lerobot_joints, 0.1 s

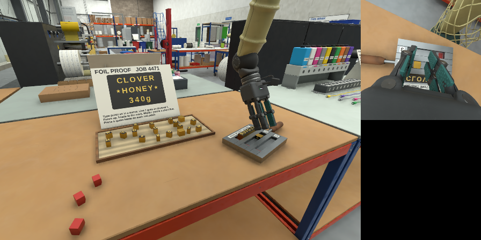R joints 136 19 -17 116 -14 -50 -7, 474 -455 941, -54 6 -84, 10 99 0, 30. Torso joints 706. Base. Camera 225 105 1210, 72 -55 -43, -61 -80 0
{"j1.pos": 136.2, "j2.pos": 18.6, "j3.pos": -17.4, "j4.pos": 115.7, "j5.pos": -14.2, "j6.pos": -49.6, "j7.pos": -6.7, "grip.pos": 27, "t1.pos": 705.9, "forward.pos": 0.0, "left.pos": 0.0, "turn_left.pos": 0.0}

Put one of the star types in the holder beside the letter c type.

{"j1.pos": 135.5, "j2.pos": 17.3, "j3.pos": -16.7, "j4.pos": 116.3, "j5.pos": -17.6, "j6.pos": -48.3, "j7.pos": -9.4, "grip.pos": 27, "t1.pos": 705.9, "forward.pos": 0.0, "left.pos": 0.0, "turn_left.pos": 0.0}
